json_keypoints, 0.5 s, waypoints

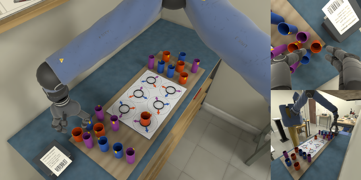R 794 -588 127, -1 0 -100, 100 0 -1, 61, tips 0 -43 176, 15 41 178, -15 41 178. Camera 583 -109 887, -9 -65 -76, -99 13 0
{"arm": {"points": [795.3, -588.0, 247.0, 753.7, -588.2, 127.4, 835.0, -588.3, 126.7], "thumb": [0.0, -42.5, 176.4], "index": [15.2, 41.2, 177.8], "middle": [-15.2, 41.3, 177.8]}}

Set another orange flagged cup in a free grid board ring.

{"arm": {"points": [793.1, -588.5, 188.8, 751.6, -588.8, 69.0, 833.4, -588.9, 68.6], "thumb": [0.0, -42.6, 176.5], "index": [15.2, 41.5, 177.9], "middle": [-15.2, 40.8, 177.8]}}
